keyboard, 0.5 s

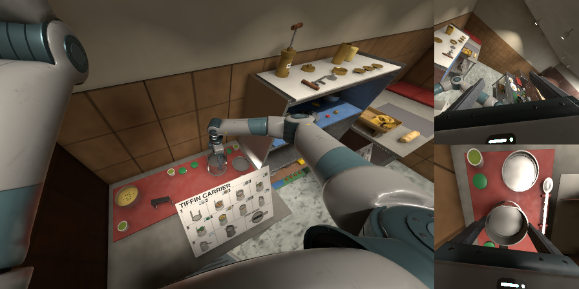R 1 709 513, 3 100 1, 26 0 -97, 113. L 10 -184 218, 97 24 2, 21 -77 -60, 128. Head -15 48. Camera 807, 0 75 67, 100 0 0

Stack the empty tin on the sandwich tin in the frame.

R> f7 x9
